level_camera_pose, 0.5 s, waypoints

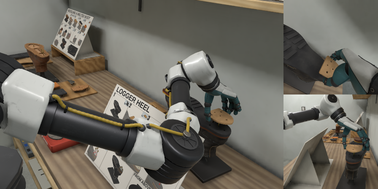R 270 431 748, 10 99 -3, 85 -7 53, 67, tips 15 9 124, 21 92 127, 4 90 126, -13 106 122, -28 104 102. Base. Camera 658, 2 44 90, 100 -4 0
R568608437510599497585493553067t500500500i500500500m500500500r500500500l500500500 B500500500

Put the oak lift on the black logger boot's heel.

R568610437510599497585493552052t499508500i500499500m499494499
